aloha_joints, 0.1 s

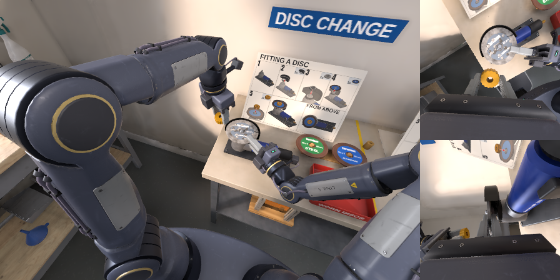R joints 9 45 15 128 138 63 -108, 492 0 109, 70 72 0, 0 0 -100, 6. L joints -53 22 -42 89 1 68 153, 474 112 217, 17 -14 -98, -63 -77 0, 43. Torso joints 465. Camera 46 22 624, 61 18 -77, 29 -96 0
[-0.926, 0.383, -0.738, 1.550, 0.011, 1.182, 2.662, 0.39, 0.165, 0.793, 0.265, 2.243, 2.405, 1.106, -1.881, 0.05, 0.465]

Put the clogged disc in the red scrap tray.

[-0.926, 0.383, -0.738, 1.550, 0.011, 1.182, 2.662, 0.29, 0.164, 0.793, 0.266, 2.243, 2.404, 1.107, -1.881, 0.00, 0.465]
